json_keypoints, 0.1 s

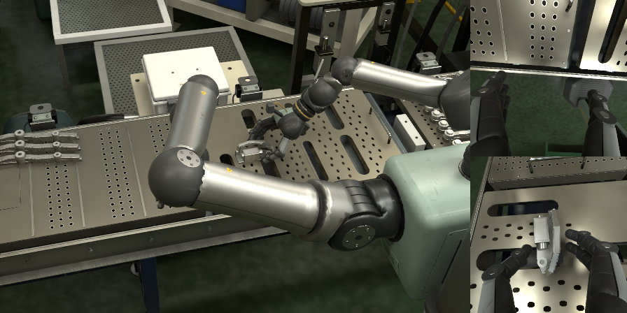R 555 248 144, 0 66 -75, 100 1 0, 54, tips 0 -36 145, 23 35 146, 0 35 146, -23 101 131. L 383 482 220, 0 0 -100, 0 -100 0, 126, tips 0 76 145, 23 -74 147, 0 -74 147, -23 -74 147. Camera -620 670 1347, 68 -20 -70, -25 -97 3
{"right": {"points": [555.3, 168.7, 234.2, 517.8, 247.7, 144.1, 591.8, 248.2, 144.2], "thumb": [0.0, -36.5, 145.0], "index": [23.0, 35.0, 146.5], "middle": [0.0, 35.2, 146.4], "ring": [-23.0, 100.7, 130.9]}, "left": {"points": [383.0, 482.2, 340.4, 382.7, 408.9, 220.6, 382.7, 555.0, 220.3], "thumb": [0.0, 75.7, 144.9], "index": [23.0, -74.1, 146.5], "middle": [0.0, -74.1, 146.5], "ring": [-23.0, -74.1, 146.5]}}

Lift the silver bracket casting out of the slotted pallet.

{"right": {"points": [555.1, 168.6, 234.3, 520.1, 247.6, 144.2, 589.2, 248.2, 144.3], "thumb": [0.0, -33.0, 145.0], "index": [23.0, 31.6, 146.5], "middle": [0.0, 31.7, 146.4], "ring": [-23.0, 103.1, 128.6]}, "left": {"points": [383.0, 482.2, 340.3, 382.8, 409.0, 220.4, 382.8, 555.1, 220.2]}}
